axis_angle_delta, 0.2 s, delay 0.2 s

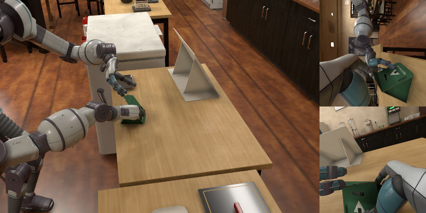R 713 20 805, -8 74 -67, 99 11 0, 47, tips 21 12 153, 21 103 154, 9 56 79. L 678 115 897, 79 -23 -57, 15 97 -18, 119, tips 21 14 152, 30 -130 153, 6 -130 154. Base. Camera 1062 -1297 1674, -14 84 -52, 99 15 -3

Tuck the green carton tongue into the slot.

right position: 0.0 0.0 -0.1; rotation: -0.44 -0.74 0.51 0.1; gripper: 3.3; thumb: -0.1 1.1 0.0; index: 0.1 -1.1 -0.1; middle: 0.0 0.0 0.0
left position: 1.7 0.2 0.1; rotation: 0.04 0.97 -0.24 0.3; thumb: 0.0 0.0 0.0; index: 0.0 0.0 0.0; middle: -0.1 0.0 0.0
base: 0.0 0.0 0.0
